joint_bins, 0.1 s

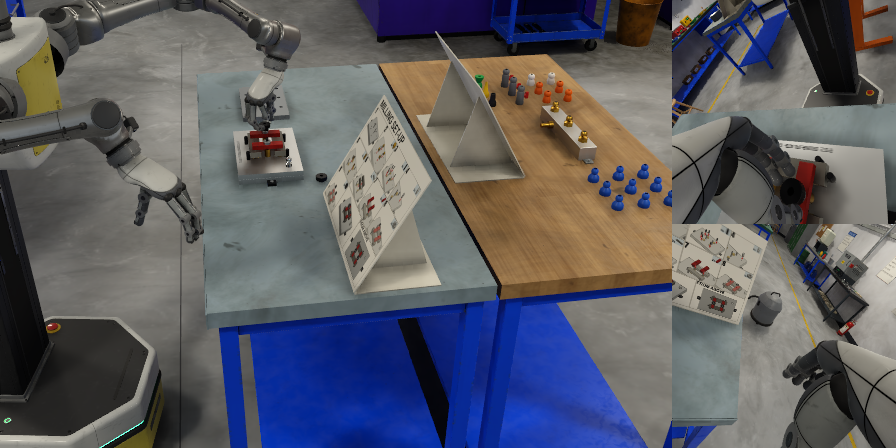R joints 20 106 -11 116 -101 66 -126, 502 -448 213, 0 1 -100, 94 -34 0, 104, tips 9 -10 133, 25 112 135, 6 113 135, -11 113 131. L joints 84 62 -81 95 123 -78 -83, 615 247 101, 11 16 -98, 60 78 19, 29, tips 15 -27 134, 26 -73 135, 6 -72 135, -11 -46 61. Torso joints 700. Base. Camera 843 -1717 1035, -1 84 -54, 100 2 0

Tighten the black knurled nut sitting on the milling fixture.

128 128 128 128 128 128 128 255 128 128 128 128 128 128 128 128 128 128 128 128 133 136 118 138 121 153 172 91 128 128 128 128 128 128 128 128 128 128 128 129 128 128 128 128
